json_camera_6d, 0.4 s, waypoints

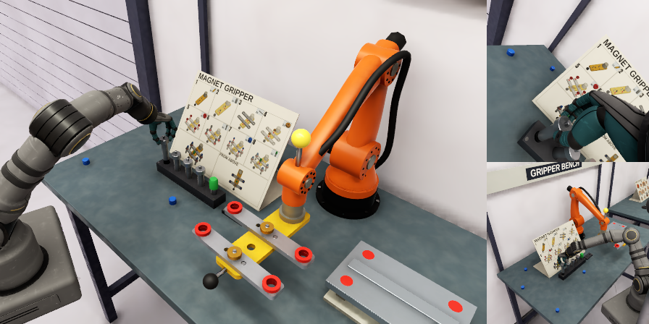R -248 -72 1198, -1 80 60, 68 -44 59, 23, tips 13 20 104, 18 56 106, 4 56 106. Base. Camera 782, 1 -80 -60
{"arm": {"position": [-0.248, -0.072, 1.198], "rotation": [-0.731, -0.420, 0.538, 0.683, -0.435, 0.587], "gripper": 0.023, "thumb": [0.013, 0.020, 0.104], "index": [0.018, 0.056, 0.106], "middle": [0.004, 0.056, 0.106]}, "base": [0.000, 0.000, 0.000]}

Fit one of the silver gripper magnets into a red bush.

{"arm": {"position": [-0.243, -0.148, 1.135], "rotation": [-0.729, -0.421, 0.539, 0.684, -0.435, 0.585], "gripper": 0.009, "thumb": [0.014, 0.034, 0.101], "index": [0.017, 0.048, 0.103], "middle": [0.004, 0.050, 0.103]}, "base": [0.000, 0.000, 0.000]}
